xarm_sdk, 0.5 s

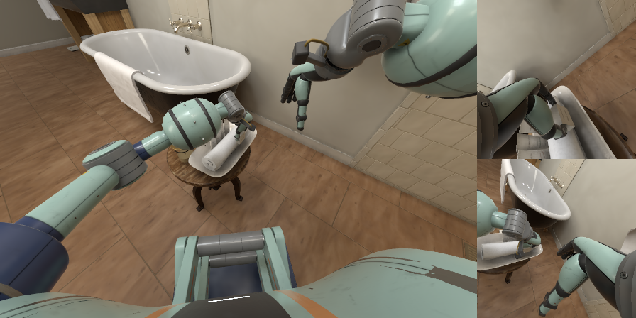R 458 -181 771, 0 0 -100, 100 0 0, 96, tips 15 -12 123, 21 106 124, 4 106 125, -13 107 122. L 630 -73 555, 12 16 -98, -80 60 0, 28, tips 15 -17 124, 15 -73 125, 6 -45 63, -10 -43 56. Camera 121 -8 1002, 64 -7 -77, -10 -99 0
right.set_servo_cartesian([458.0, -181.2, 771.2, -179.9, 0.1, 90.0])
right.set_gripper_position(850)
right.move_thumb(14.9, -12.0, 123.1)
right.move_index(21.1, 105.6, 124.2)
right.move_middle(3.9, 106.3, 125.3)
right.move_ring(-12.5, 106.7, 121.6)
left.set_servo_cartesian([630.0, -72.8, 555.2, 179.9, 11.7, -126.9])
left.set_gripper_position(244)
left.move_thumb(15.2, -16.9, 124.2)
left.move_index(14.8, -73.5, 125.1)
left.move_middle(6.3, -45.5, 62.6)
left.move_ring(-10.0, -43.0, 55.6)

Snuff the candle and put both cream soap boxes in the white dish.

right.set_servo_cartesian([458.0, -181.3, 771.2, -180.0, 0.0, 90.0])
left.set_servo_cartesian([629.9, -73.3, 537.9, 179.9, 11.6, -126.4])
left.set_gripper_position(111)
left.move_thumb(16.1, -32.0, 121.5)
left.move_index(17.2, -58.3, 122.1)
left.move_middle(6.3, -45.5, 62.5)
left.move_ring(-10.0, -43.0, 55.5)
